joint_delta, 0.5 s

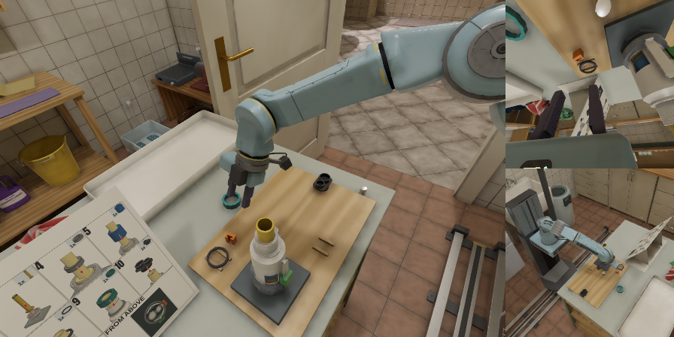R joints 22 54 38 75 -28 63 -92, 688 43 158, 5 36 -93, -99 14 0, 38. Torso joints 556. Camera 411 306 603, 50 -54 -68, -79 -61 -9

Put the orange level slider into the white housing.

R480615528418460548329500
